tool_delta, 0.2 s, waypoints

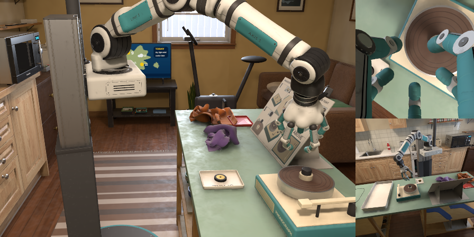R 355 356 842, 17 91 39, -32 42 -85, 60, tips 0 -38 147, 36 -11 146, 22 31 147, -23 31 147, -36 -11 146. Base. Camera 573, 0 33 94, 100 -1 0

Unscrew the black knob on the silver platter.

R516508516482498507499i501499501m500500500r500500500l499499501 B500500500
